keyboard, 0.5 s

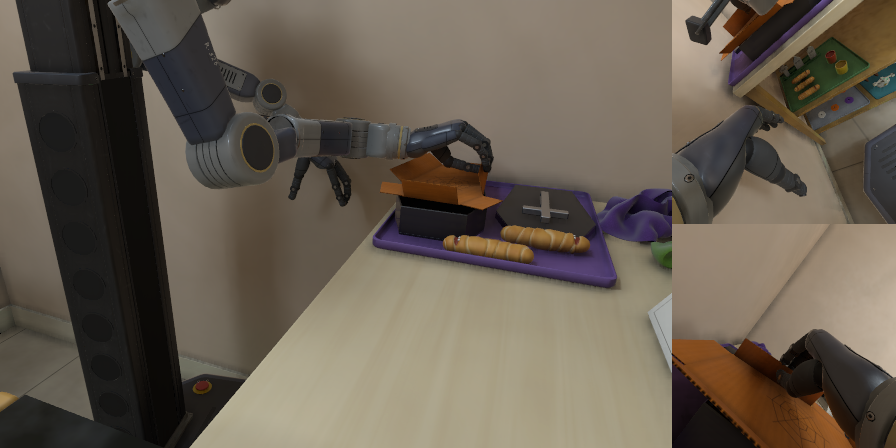R 263 220 823, 76 63 -15, 62 -78 -11, 0, tips 15 43 122, 19 57 125, 1 54 125, -13 57 120, -27 63 109. L -35 340 989, 0 100 0, -96 0 27, 96, tips 15 12 123, 21 -106 124, 4 -106 125, -13 -107 122, -28 -104 102. Base. Camera 1102, 1 38 93, 100 -2 0

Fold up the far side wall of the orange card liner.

R> d4 r3 z42 thumb 0 -29 3 index 0 23 0 middle 1 14 1 ring -1 15 1 little 0 14 0
